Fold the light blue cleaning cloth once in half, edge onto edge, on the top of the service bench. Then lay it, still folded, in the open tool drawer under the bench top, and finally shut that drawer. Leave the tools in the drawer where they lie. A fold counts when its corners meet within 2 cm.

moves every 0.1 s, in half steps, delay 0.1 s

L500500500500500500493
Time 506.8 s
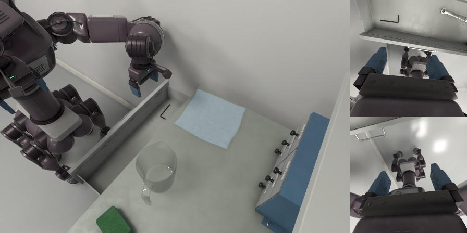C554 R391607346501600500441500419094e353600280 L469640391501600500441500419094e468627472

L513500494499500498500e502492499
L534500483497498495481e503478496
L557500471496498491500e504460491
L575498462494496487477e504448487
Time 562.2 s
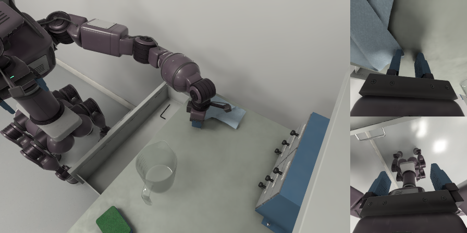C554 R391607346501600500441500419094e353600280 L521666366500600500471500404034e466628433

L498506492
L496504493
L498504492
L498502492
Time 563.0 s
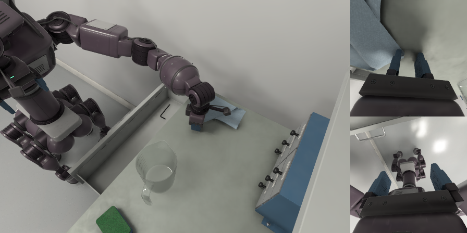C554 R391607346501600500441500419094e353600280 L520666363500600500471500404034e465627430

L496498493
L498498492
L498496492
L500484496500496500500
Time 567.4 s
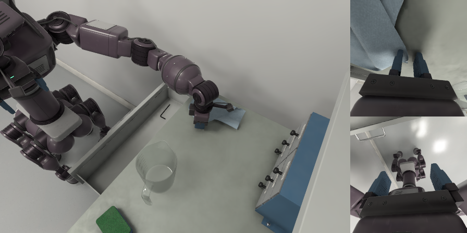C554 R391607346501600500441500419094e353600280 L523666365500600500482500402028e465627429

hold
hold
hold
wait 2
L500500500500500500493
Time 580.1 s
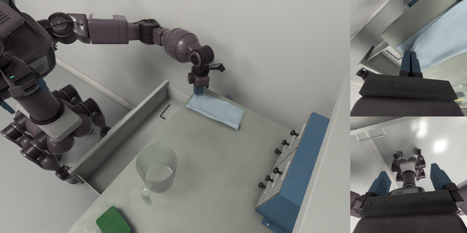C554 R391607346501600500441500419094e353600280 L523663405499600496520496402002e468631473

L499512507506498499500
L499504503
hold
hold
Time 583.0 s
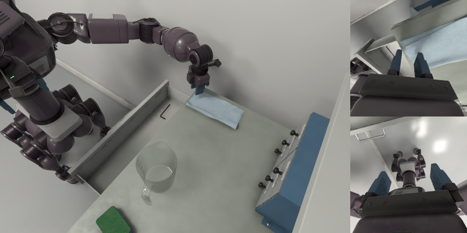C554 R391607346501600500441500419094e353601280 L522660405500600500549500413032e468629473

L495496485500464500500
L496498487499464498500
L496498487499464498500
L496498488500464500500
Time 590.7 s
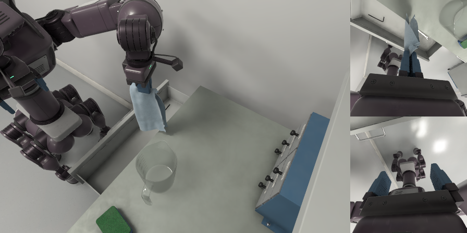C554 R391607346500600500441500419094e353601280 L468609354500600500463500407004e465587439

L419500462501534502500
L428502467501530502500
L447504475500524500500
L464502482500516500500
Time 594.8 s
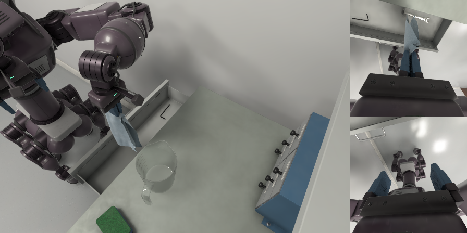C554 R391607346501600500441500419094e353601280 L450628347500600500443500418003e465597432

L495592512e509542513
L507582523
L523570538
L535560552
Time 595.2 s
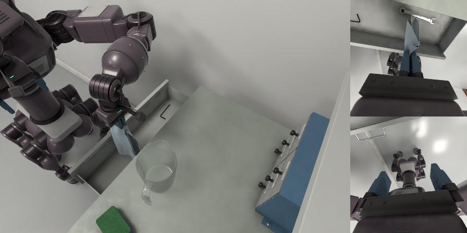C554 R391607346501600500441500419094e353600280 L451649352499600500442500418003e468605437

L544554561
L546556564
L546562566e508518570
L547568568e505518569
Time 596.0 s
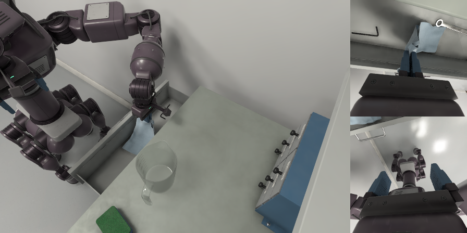C554 R391607346501600500441500419094e353600280 L470677380497600502442500419003e470615464

L536564549506500508500
L531556545506500508500
L527552540505500506500
L524550535504500504500
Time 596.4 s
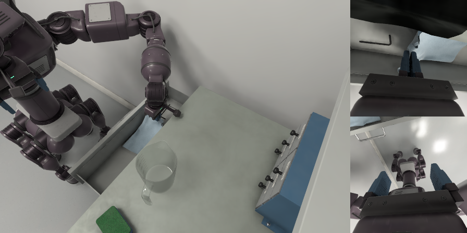C554 R391607346501600500441500419094e353600280 L477689389492599506442500418003e469620470

L521542528504500504500
L515530521
L508516512501500502500
hold
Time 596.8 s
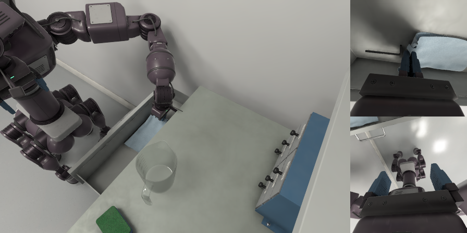C554 R391607346501600500441500419094e353601280 L481697394489599508442500418003e469623471

L500500500
hold
hold
hold
L500500500500500500527
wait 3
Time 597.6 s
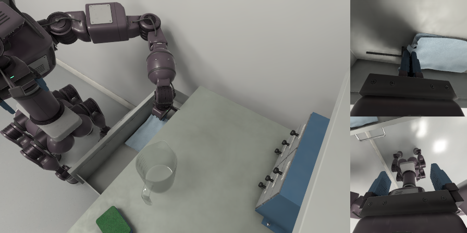C554 R391607346501600500441500419094e353601280 L481697395488599508442500418003e469623471

hold
hold
hold
hold
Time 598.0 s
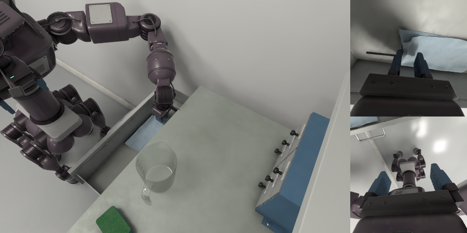C554 R391607346501600500441500419094e353601280 L481697395488599508442500418030e469623471

L501498502
L512488514e500484509
L521472525
L514440515
L497414495499502498500
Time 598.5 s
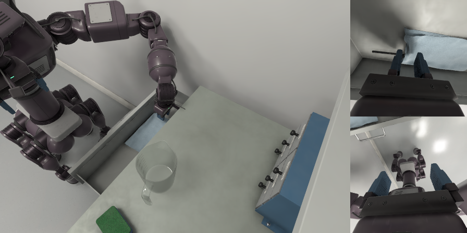C554 R391607346501600500441500419094e353601280 L484693398488599508442500418030e468619475

L478410469498502496500
L463420449496500496500
L454430438495500494500e505474466
L445438436496500493497e506474459
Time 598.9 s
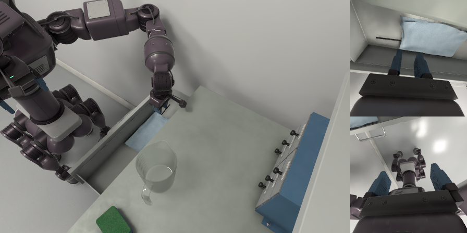C554 R391607346500600500441500419094e354601280 L477672388493600505442500419030e469612471

L432452440498500496500e504484455
L419470445497500499500e504494453
L409488452498500501494
L403502457501500502494
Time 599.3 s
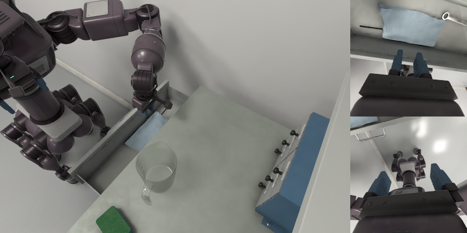C554 R391607346501600500441500419094e353601280 L462665378495600503442500419024e470610461

L403508457
L402508460501500502497
L402506460e496508433
L403508462501500502500e493506428
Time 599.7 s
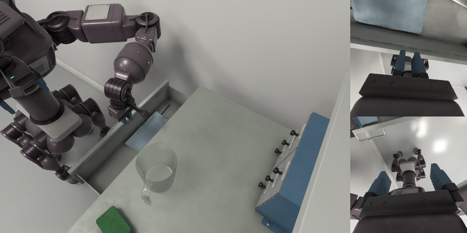C554 R391607346501600500441500419094e353600280 L441666369494600504442500419018e470613447

L410508462
L419506467501500502497
L438504475501500502500
L459502485
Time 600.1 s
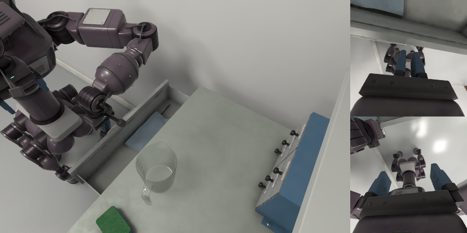C554 R391607346500600500441500419094e354601280 L422668361493600505442500419015e467615433

L480502492
hold
hold
hold
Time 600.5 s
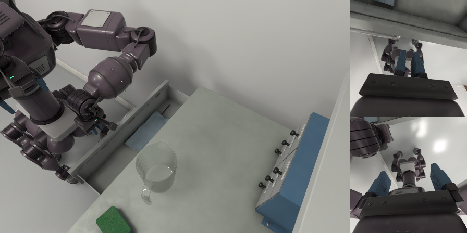C554 R391607346501600500441500419094e354601280 L418668359493600505442500419015e467616431

L501524502500500500494
L499550503500500500485
L498566501
L505564497497500499500e497530499
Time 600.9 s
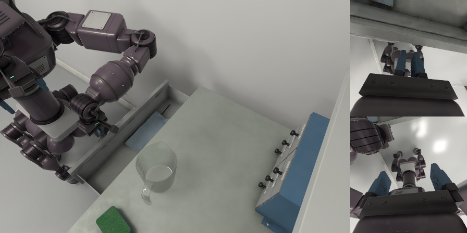C554 R391607346500600500441500419094e354601280 L418677360493600505442500419015e467621431

L524546486495500494500
L539524471491500487500
L549514464487500482500
L551512463486500480500
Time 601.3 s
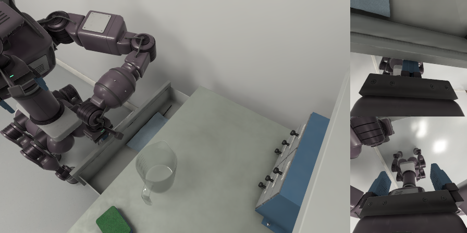C554 R391607346501600500441500419094e353601280 L426684354503600497442500419000e466623430

L549506469486500480500
L543504470485500479500
L543504470484498477500e497490495
L541504470484498477500
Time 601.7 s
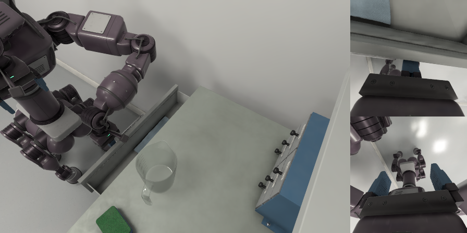C554 R391607346501600500441500419094e353600280 L434685348517598487442500419000e466623429

L542504472484500477500
L540506473484502477500
L542506472484500477500
L540506473484500477500
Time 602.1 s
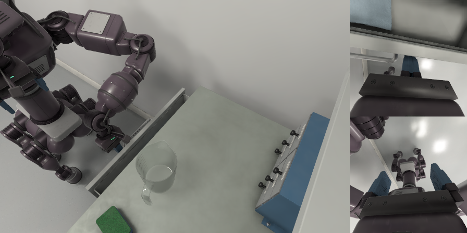C554 R391607346501600500441500419094e353600280 L444686341536590474442500419000e465623428

L540506473484500477500
L540504473485500479500e498504492
L539504471486500480500e498502492
L541502470487500482500e498506492
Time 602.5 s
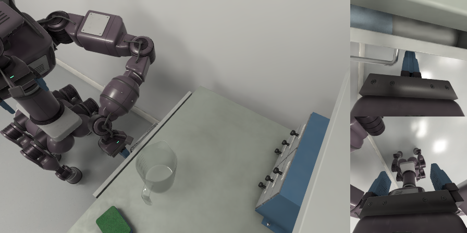C554 R391607346501600500441500419094e353601280 L452687336548580466442500419000e465625427

L539502471488500486500e496508493
L538502474489500487500e496506493
L535502476493500490500
L529502481496500493500
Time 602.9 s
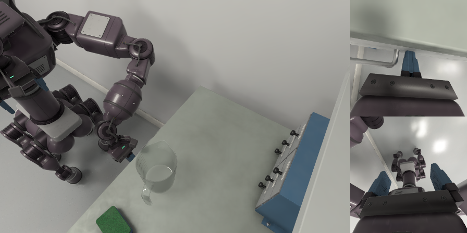C554 R391607346501600500441500419094e354601280 L461687329556572460442500419000e464626425

L517502489497500495500
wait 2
L500500500
L502500499
L504500496
L506500495
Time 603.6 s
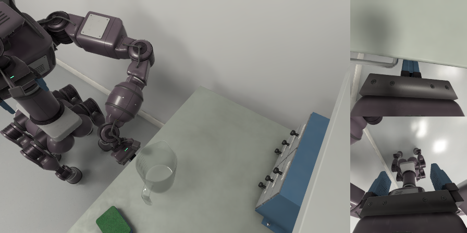C554 R391607346501600500441500419094e353601280 L462687328558571459442500419000e464627425

L500500500
hold
hold
hold
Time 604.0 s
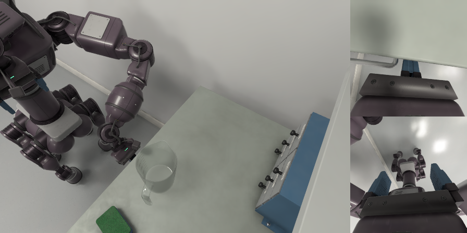C554 R391607346501600500441500419094e354601280 L462687328558571459442500419000e464627425

hold
hold
L488502508
L475500517
L460494527
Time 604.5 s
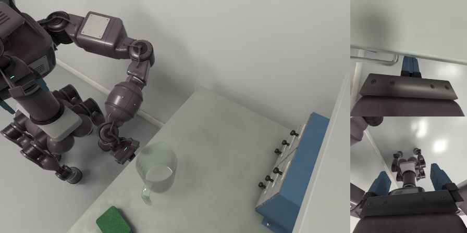C554 R391607346501600500441500419094e353601280 L459687330558571459442500419000e464627426

L448488535500500500525e504494512
L440480541e505488511
L439470544500500500540e505484511
L447464538501500502540
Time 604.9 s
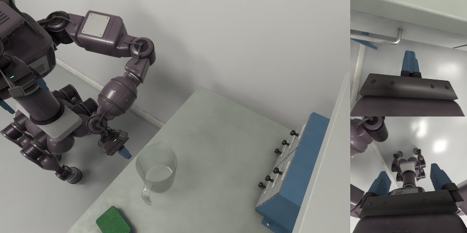C554 R391607346501600500441500419094e353601280 L447683339557571459442500419000e465625428

L460458527501498502540
L479472515500498500540
L494492505500500500531
L500502500
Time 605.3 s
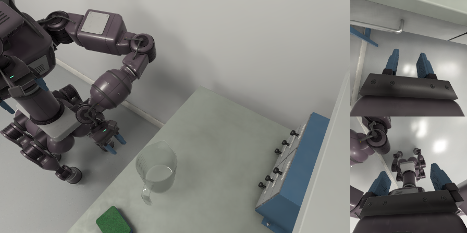C554 R391607346501600500441500419094e353601280 L442677343557571459442499418058e466623429

hold
hold
hold
hold
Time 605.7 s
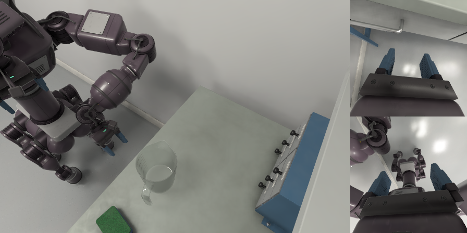C554 R391607346501600500441500419094e353600280 L442677343557571459442499419060e466623429

hold
hold
hold
hold
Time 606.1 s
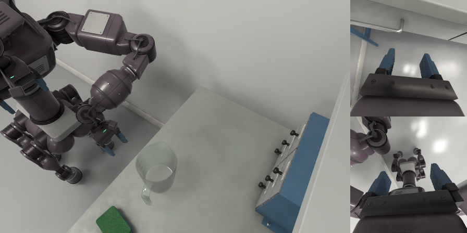C554 R391607346501600500441500419094e353601280 L442677343557571459442500419060e466623429

hold
hold
hold
hold
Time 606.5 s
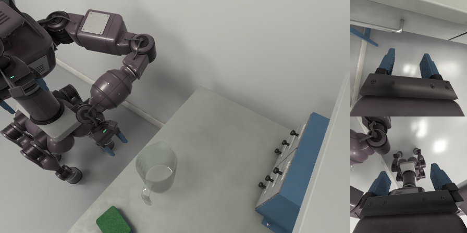C554 R391607346501600500441500419094e353601280 L442677343557571459442500419060e466623429

done
